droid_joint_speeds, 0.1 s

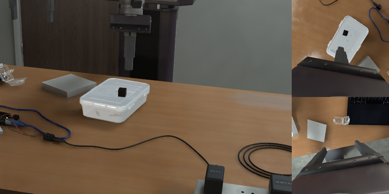R joints 9 40 90 0 50 -9, 479 -255 199, 0 0 -100, 0 -100 0, 110. L joints -11 66 59 -8 41 25, 619 99 115, 26 4 -97, 14 -99 0, 0. Torso joints 680. Camera 1874 394 521, -92 -18 -36, -20 98 4

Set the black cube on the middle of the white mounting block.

[0.00, 0.00, 0.01, 0.00, 0.00, 0.00, 0.00, 0.00, 0.00, 0.01, 0.00, 0.00, 0.00, 1.00, 0.000]
